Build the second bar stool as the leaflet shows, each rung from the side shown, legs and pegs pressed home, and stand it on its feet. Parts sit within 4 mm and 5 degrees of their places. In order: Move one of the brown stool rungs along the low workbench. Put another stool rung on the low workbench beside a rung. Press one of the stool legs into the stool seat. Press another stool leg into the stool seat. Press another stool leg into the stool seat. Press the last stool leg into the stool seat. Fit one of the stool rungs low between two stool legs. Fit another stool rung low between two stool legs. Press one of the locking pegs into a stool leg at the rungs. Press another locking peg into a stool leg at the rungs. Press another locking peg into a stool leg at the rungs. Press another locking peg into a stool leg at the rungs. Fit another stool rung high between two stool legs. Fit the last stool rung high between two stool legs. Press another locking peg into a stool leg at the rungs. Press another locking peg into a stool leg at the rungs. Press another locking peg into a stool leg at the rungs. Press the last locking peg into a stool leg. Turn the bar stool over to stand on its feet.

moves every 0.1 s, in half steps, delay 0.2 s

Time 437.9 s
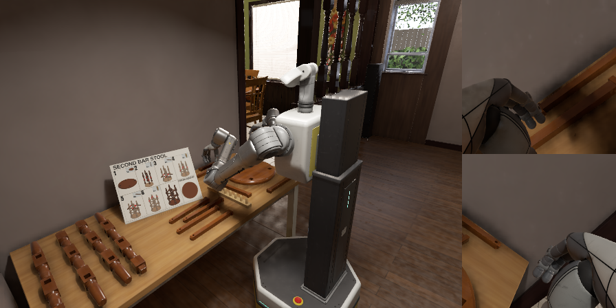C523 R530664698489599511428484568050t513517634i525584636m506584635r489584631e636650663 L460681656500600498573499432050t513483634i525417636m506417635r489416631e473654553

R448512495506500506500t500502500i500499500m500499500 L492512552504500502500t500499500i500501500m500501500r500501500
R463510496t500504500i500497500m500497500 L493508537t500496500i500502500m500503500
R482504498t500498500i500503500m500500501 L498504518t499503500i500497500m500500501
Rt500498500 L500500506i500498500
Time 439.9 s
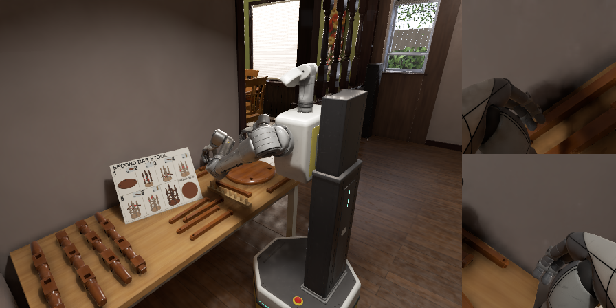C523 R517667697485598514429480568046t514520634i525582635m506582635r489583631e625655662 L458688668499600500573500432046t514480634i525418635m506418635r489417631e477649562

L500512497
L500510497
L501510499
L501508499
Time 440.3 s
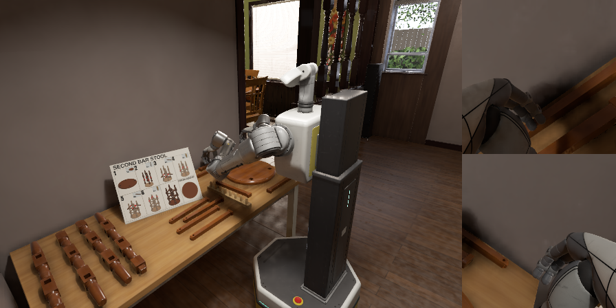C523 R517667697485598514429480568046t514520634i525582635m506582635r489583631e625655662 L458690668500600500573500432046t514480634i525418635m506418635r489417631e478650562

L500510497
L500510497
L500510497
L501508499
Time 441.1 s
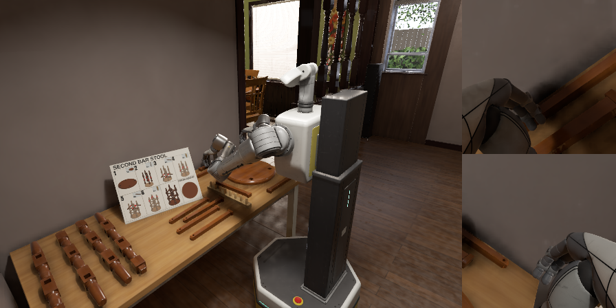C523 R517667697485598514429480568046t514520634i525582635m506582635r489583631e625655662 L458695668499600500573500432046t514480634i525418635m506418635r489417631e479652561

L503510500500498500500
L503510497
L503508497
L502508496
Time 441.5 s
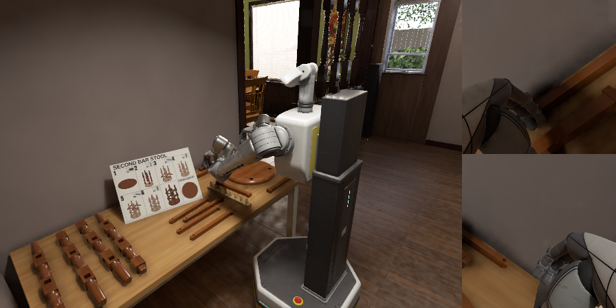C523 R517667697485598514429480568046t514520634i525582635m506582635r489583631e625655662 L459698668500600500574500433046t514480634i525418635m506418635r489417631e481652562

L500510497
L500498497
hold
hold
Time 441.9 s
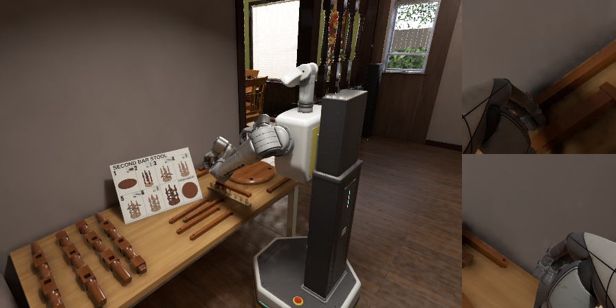C523 R517667697485598514429480568046t514520634i525582635m506582635r489583631e625655662 L459700668499600500574500433045t514480634i525418635m506418635r489417631e481653561

hold
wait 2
L499494499
L499492499
hold
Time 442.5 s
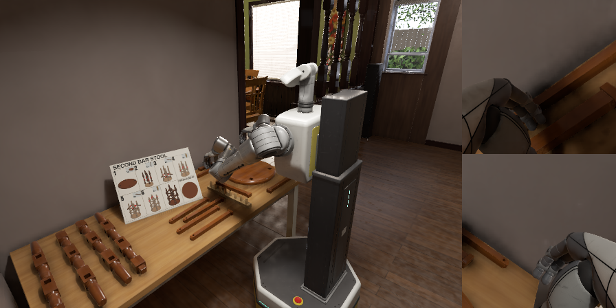C523 R517667697485598514429480568046t514520634i525582635m506582635r489583631e625655662 L459699668499600500574500433046t514480634i525418635m506418635r489417631e481653562

hold
hold
L500502497
L500506497
L500508497501502499500
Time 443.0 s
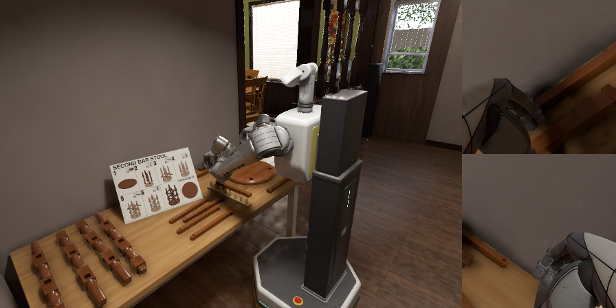C523 R517667697485598514429480568046t514520634i525582635m506582635r489583631e625655662 L459698668499600500574500433046t514480634i525418635m506418635r489417631e481653562

L500508497
hold
hold
hold
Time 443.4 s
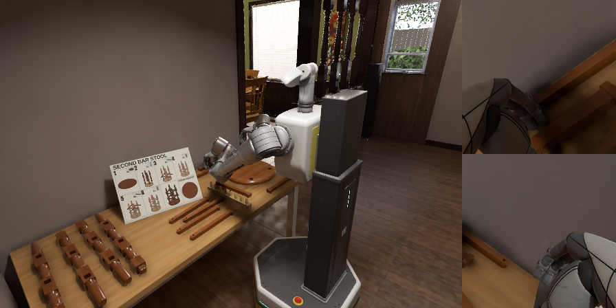C523 R517667697485598514429480568046t514520634i525582635m506582635r489583631e625655662 L459700668500600500573500432045t514480634i525418635m506418635r489417631e481653561

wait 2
L499498499t500497500i500503500m500503500r500504500
L499496499t501496500i500505500m500505500r500505500
Lr500505500
L500496497t501496500i500505500m500505500r500505500
Li500504500m500505500r500505500
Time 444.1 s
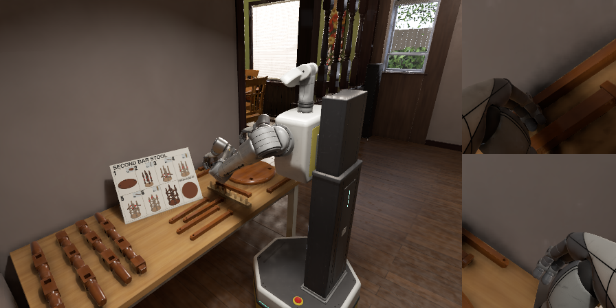C523 R517667697485598514429480568046t514520634i525582635m506582635r489583631e625655662 L459700668500600500573500432038t514477634i525422635m506422635r489422631e481653561

Lt500497500i500505500m500505500r500505500
Lt500497500i500505500m500505500r500505500
Lt500497500i500505500m500505500r500505500
Lt500497500i500505500m500505500r500505500
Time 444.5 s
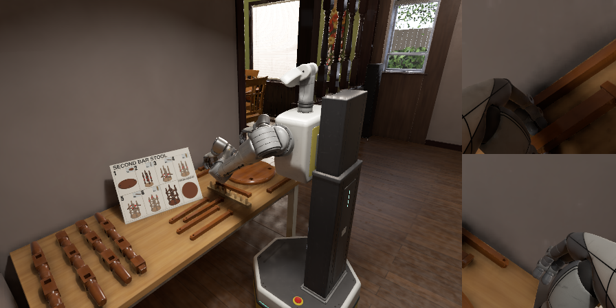C523 R517667697485598514429480568046t514520634i525582635m506582635r489583631e625655662 L459700668500600500573500432030t515474634i525427635m506427635r489427631e481653561

Lt501497500i500505500m500505500r500505500
Lt501496500i500505500m500505500r500505500
Li500505500m500505500r500505500
Lt501496500i500505500m500505500r500505500
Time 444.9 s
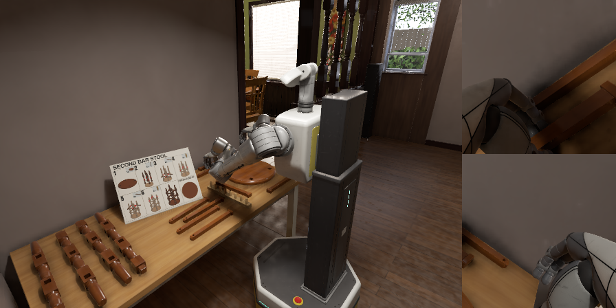C523 R517667697485598514429480568046t514520634i525582635m506582635r489583631e625655662 L459700668500600500573500432021t515471634i525433635m506434635r489434631e481653561

Lt500501500i500503500m500499500r500503500
Lt501489497i499505498m500502498r500502499
Lt502477493i498510496m500505497r500504499
Lt504468488i498514493m500508496r500505498
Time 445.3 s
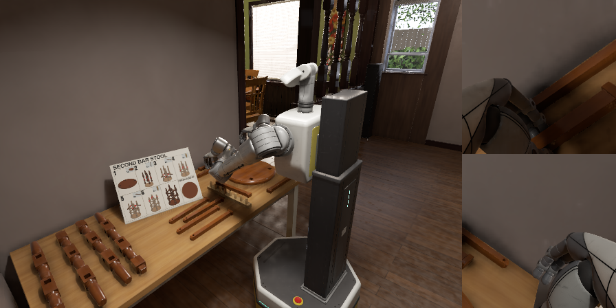C523 R517667697485598514429480568046t514520634i525582635m506582635r489583631e625655662 L459700668500600500573500432017t515470634i525437636m506436635r489437632e481653561

Lt503471489r500504498
L500494497t503471489i498516494m500509497r500505498
L500480497t503472490
L500462497t503472490r500504498
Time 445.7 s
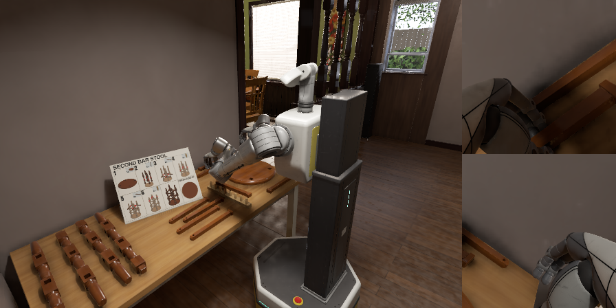C523 R517667697485598514429480568046t514520634i525582635m506582635r489583631e625655662 L459700668500600500573500432014t516467634i525437635m507437634r489437631e481653561

L501440499t503471489r500505498
L506426494t503471489
L520422475500508500500t503471489r500504498
L535428456500518500500t503471489e464500465
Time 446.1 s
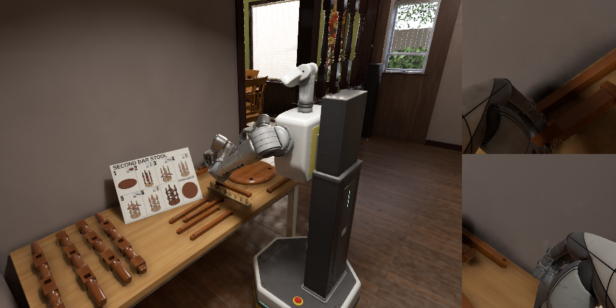C523 R517667697485598514429480568046t514520634i525582635m506582635r489583631e625655662 L459689668500600500573500432014t516468634i525437635m507437635r489437631e478651561

L548452435500526500500t503471489e456510445
L556476422497530500500t503471489e462520434
L557488415497532500500t503471489e472528430
L557490415499532499500t503471489e476528432
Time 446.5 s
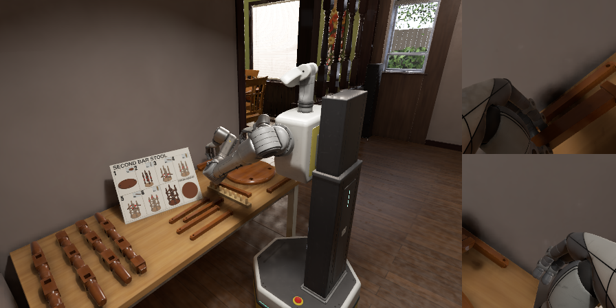C523 R517667697485598514429480567046t514520634i525582635m506582635r489583631e625655662 L467679658499600501564502423014t516468634i525437635m507437635r489437631e471654551

L556490414499532499500t503471489e479524432
L554490415497534497500t503471489e479518434
L552488415497534497500t503471489r500503499e479512434
L550486413497534497500t503471489
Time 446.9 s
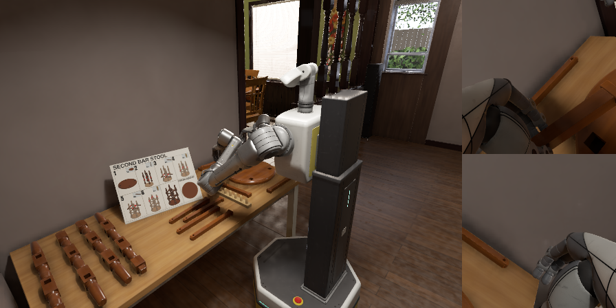C523 R517667697485598514429480568046t514520634i525582635m506582635r489583631e625655662 L478677641499600502544502410014t516468634i525437635m507437635r489437631e466659536

L546486412499536499500t503471489m499509496
R497498497 L539490413497538500500t503471489r500504499
R486504494 L530494416497538500500t503471489
R472510491501500501500 L525494419497536497500t503471489
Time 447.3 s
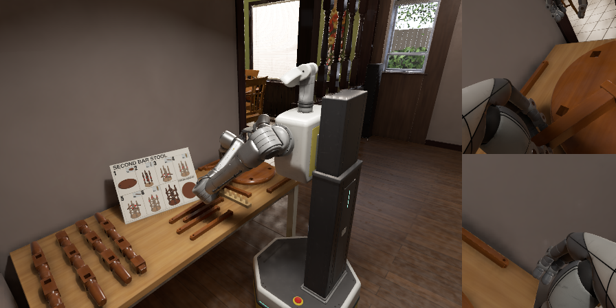C523 R517667697485598514429480567046t514520634i525582635m506582635r489583631e625655662 L489674622499600501518502402014t516468634i525437635m507437635r489437631e462661522

R454518489503500503500 L519496424497536497500t503471489
R438522487504500504500 L514496431499536499500t503471489
R423526483504500504500 L506496436499536499500t503471489
R416530478506500506500 L500498436499536499500t503471490r500505498
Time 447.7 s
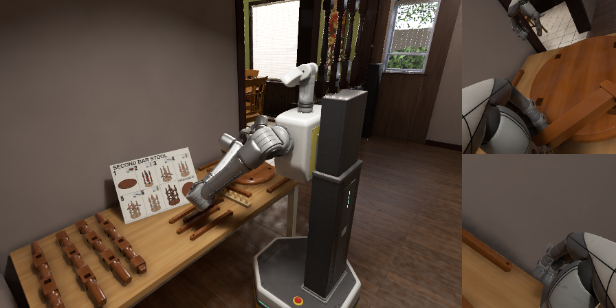C523 R510670696484598515429478567046t514520634i525582635m506582635r489583631e617658660 L493673608499600501495501400014t516468634i525437635m507437635r489437631e457658507

R414530477506500506500 L496500435499538499500t503471490
R416532478506500506500 L493500435499538499500t503471489
R417534480506500506500 L490500435499536499500t503471489
R418536481506500506500e431510474 L490500435499536499500t503471489r501504499
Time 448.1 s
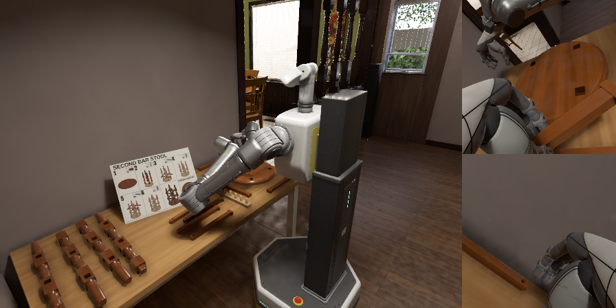C523 R491678692481596518430474567046t514520634i525582635m506582635r489583631e602662656 L492673593499600501466500406014t516467634i525437635m507437635r488437631e451651493

R417534482506500506500e431506474 L493500438499536499500t503471489
R416532484506500506500e429504471 L494498442499534499500t503471489
R428530486506500506500e437504472 L496500449499530499500t503471489r500505498
R444526487506500506500 L495500457499526499500t503471489
